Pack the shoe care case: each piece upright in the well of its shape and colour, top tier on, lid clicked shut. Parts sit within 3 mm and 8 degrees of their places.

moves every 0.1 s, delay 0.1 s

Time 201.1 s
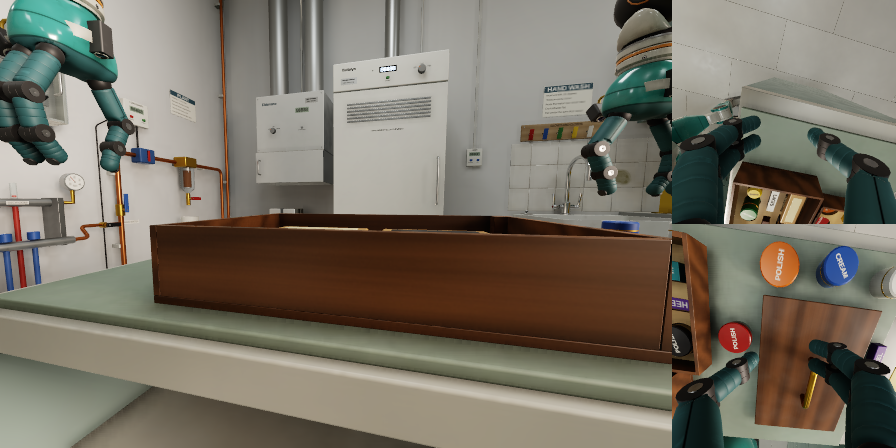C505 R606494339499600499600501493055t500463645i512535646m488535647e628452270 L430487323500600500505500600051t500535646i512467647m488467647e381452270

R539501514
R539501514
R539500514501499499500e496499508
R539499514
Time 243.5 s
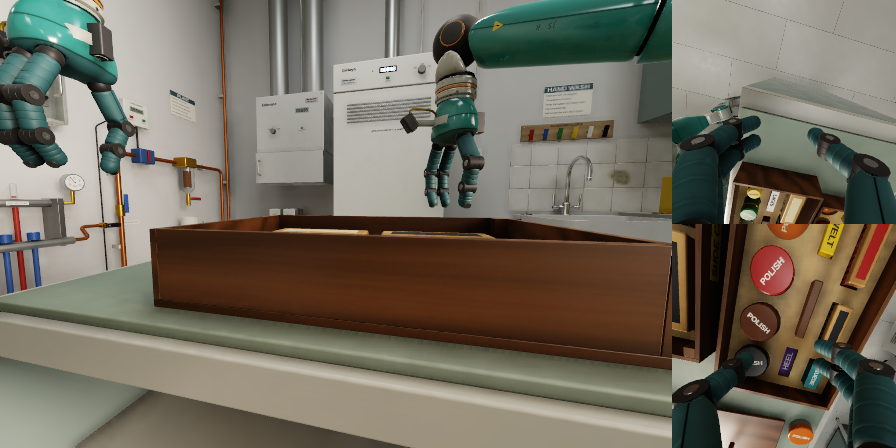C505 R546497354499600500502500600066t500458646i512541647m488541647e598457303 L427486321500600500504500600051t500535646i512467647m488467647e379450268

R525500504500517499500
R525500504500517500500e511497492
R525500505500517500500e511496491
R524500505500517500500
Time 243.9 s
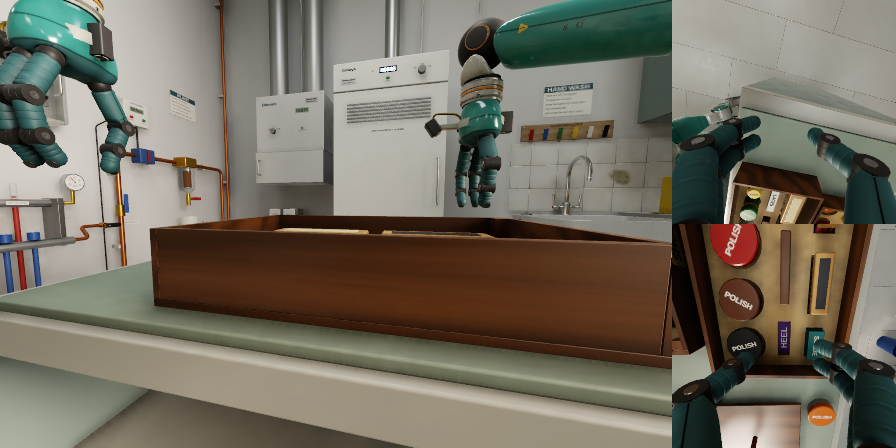C505 R557497356500600500527500596066t500458646i512541647m488541647e603456299 L427486321500600500504500600051t500535646i512467647m488467647e379450268

R524499504500518500500
R525500504500518500500
R526500505500517500500
R526500505500517499500
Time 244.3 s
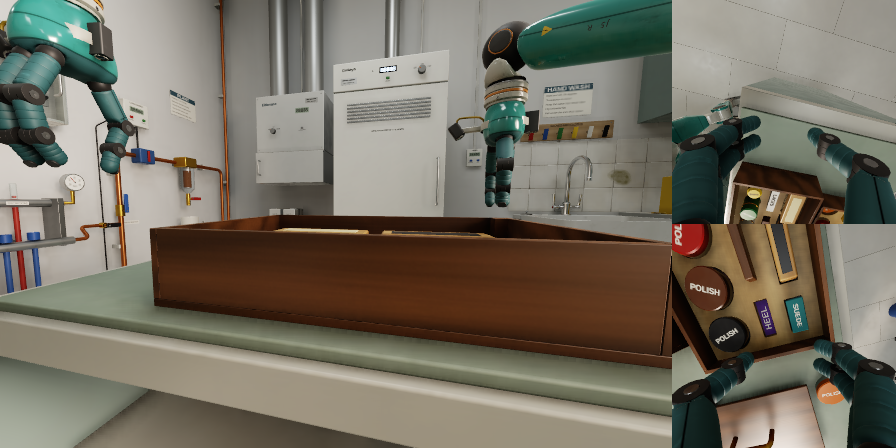C505 R568497358499600500552500585066t500458646i512541647m488541647e607456296 L427486321500600500504500600051t500535646i512467647m488467647e379450268

R525501504500517499500
R523501504500517500500
R524500504500517500500
R524499503500517500500
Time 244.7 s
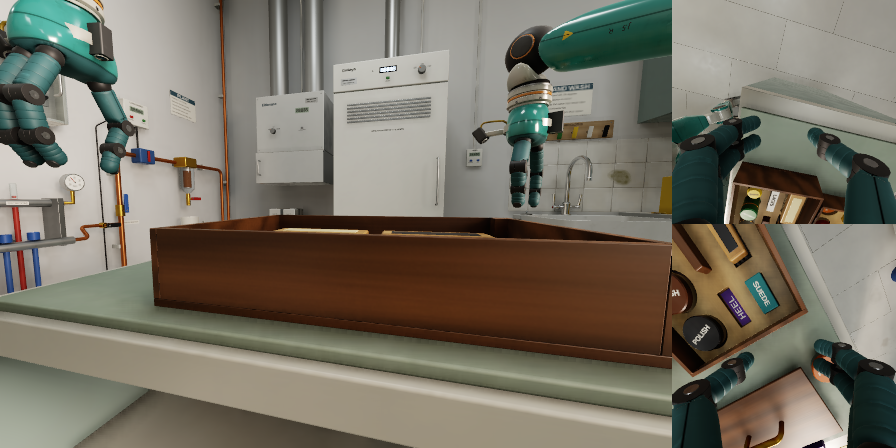C505 R579497360500600500573500568066t500458646i512541647m488541647e609456294 L427486321500600500504500600051t500535646i512467647m488467647e379450268

R524499504500517500500
R525500505500518500500
R525500504500518499500
R524500504500517499500
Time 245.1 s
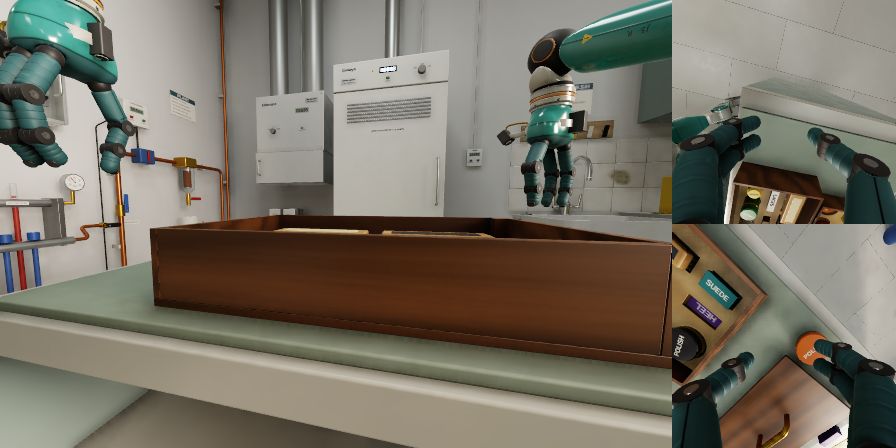C505 R590497362500600500589500546066t500458646i512541647m488541647e611456293 L427486321500600500504500600051t500535646i512467647m488467647e379450268

R522502504500517500500
R519506503500515500500
R513513502501510500500
R508517502
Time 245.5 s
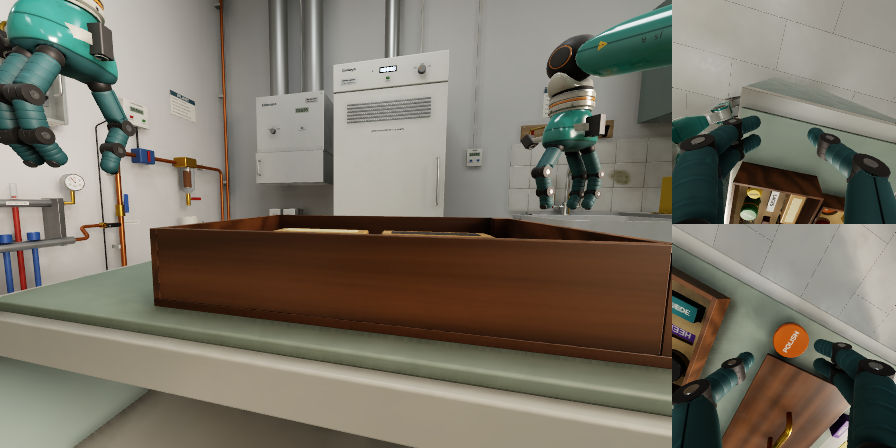C505 R599500363500600500597500526066t500458646i512541647m488541647e612457292 L427486321500600500504500600051t500535646i512467647m488467647e379450268

R504515501500501500500
R501511500
R500506500
hold
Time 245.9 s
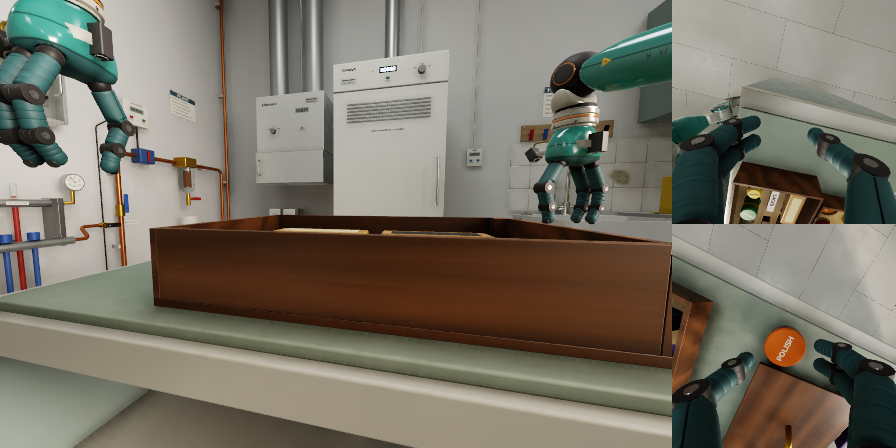C505 R600505364500600500597500525066t500458646i512541647m488541647e613458291 L427486321500600500504500600051t500535646i512467647m488467647e379450268

hold
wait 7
R500502500
R500504500
R500506500
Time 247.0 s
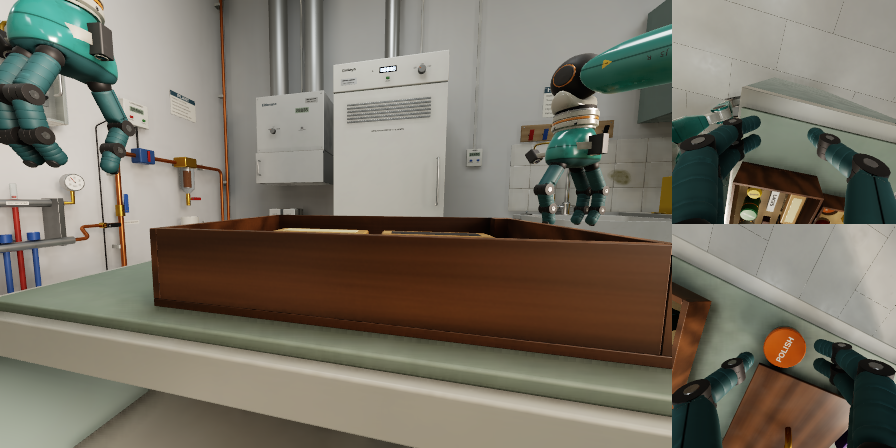C505 R600506364500600500597500525066t500458646i512541647m488541647e613459291 L427486321500600500504500600051t500535646i512467647m488467647e379450268

R500506500
R500506500
R500506500
R500506500
